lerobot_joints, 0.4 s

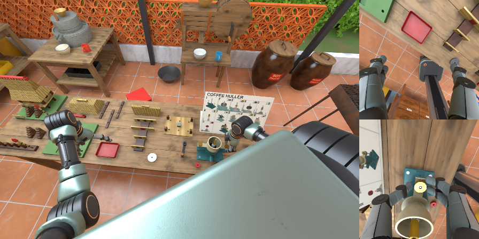R joints -27 40 101 37 -72 -153, 279 -425 895, -1 0 -100, -94 33 1, 27, tips 0 -22 145, 12 21 146, -12 23 147. L joints 24 0 79 0 -103 90, 545 237 1011, 0 0 -100, 0 -100 0, 126, tips 0 75 145, 12 -74 147, -12 -74 147. Torso joints 933. Base. Head -26 57. Camera 116 -32 1680, 48 -23 -84, -44 -90 0
{"right_j1.pos": -27.0, "right_j2.pos": 40.5, "right_j3.pos": 101.4, "right_j4.pos": 37.5, "right_j5.pos": -72.1, "right_j6.pos": -152.8, "right_grip.pos": 21, "right_thumb_x.pos": 0.0, "right_thumb_y.pos": -22.0, "right_thumb_z.pos": 145.3, "right_index_x.pos": 11.5, "right_index_y.pos": 21.3, "right_index_z.pos": 146.1, "right_middle_x.pos": -11.5, "right_middle_y.pos": 22.8, "right_middle_z.pos": 146.6, "left_j1.pos": 24.3, "left_j2.pos": -0.1, "left_j3.pos": 79.2, "left_j4.pos": -0.1, "left_j5.pos": -103.5, "left_j6.pos": 90.0, "left_grip.pos": 100, "left_thumb_x.pos": 0.0, "left_thumb_y.pos": 75.1, "left_thumb_z.pos": 145.4, "left_index_x.pos": 11.5, "left_index_y.pos": -74.1, "left_index_z.pos": 146.5, "left_middle_x.pos": -11.5, "left_middle_y.pos": -74.1, "left_middle_z.pos": 146.5, "t1.pos": 932.5, "forward.pos": 0.0, "left.pos": 0.0, "turn_left.pos": 0.0, "pan.pos": -25.9, "tilt.pos": 57.4}

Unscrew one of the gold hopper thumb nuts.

{"right_j1.pos": -27.2, "right_j2.pos": 40.3, "right_j3.pos": 101.6, "right_j4.pos": 37.4, "right_j5.pos": -72.2, "right_j6.pos": -146.4, "right_grip.pos": 23, "right_thumb_x.pos": 0.0, "right_thumb_y.pos": -23.5, "right_thumb_z.pos": 146.0, "right_index_x.pos": 11.5, "right_index_y.pos": 21.9, "right_index_z.pos": 146.2, "right_middle_x.pos": -11.5, "right_middle_y.pos": 22.7, "right_middle_z.pos": 146.6, "left_j1.pos": 24.3, "left_j2.pos": -0.1, "left_j3.pos": 79.2, "left_j4.pos": -0.1, "left_j5.pos": -103.5, "left_j6.pos": 90.0, "left_grip.pos": 100, "left_thumb_x.pos": 0.0, "left_thumb_y.pos": 75.2, "left_thumb_z.pos": 145.4, "left_index_x.pos": 11.5, "left_index_y.pos": -74.1, "left_index_z.pos": 146.5, "left_middle_x.pos": -11.5, "left_middle_y.pos": -74.1, "left_middle_z.pos": 146.5, "t1.pos": 932.5, "forward.pos": 0.1, "left.pos": 0.2, "turn_left.pos": 0.0, "pan.pos": -25.8, "tilt.pos": 57.4}
